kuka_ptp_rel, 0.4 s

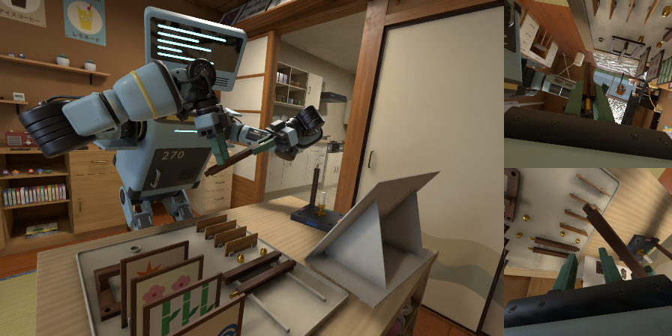R joints 118 38 -59 111 93 -97 40, 496 -124 260, 16 30 -94, -55 82 17, 36. L joints 109 22 -56 81 125 -84 -48, 506 -8 281, -41 -77 -49, 91 -40 -14, 17. Torso joints 327. Base. Camera 957 -531 360, -64 74 -19, 74 67 9

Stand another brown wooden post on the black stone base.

R: PTP_REL {A1 -2.05, A2 -4.73, A3 -5.72, A4 -13.28, A5 -5.87, A6 0.28, A7 26.33}
L: PTP_REL {A1 10.72, A2 6.46, A3 -7.11, A4 -7.83, A5 -2.17, A6 -12.74, A7 21.90}
L: GRIP(0.5)
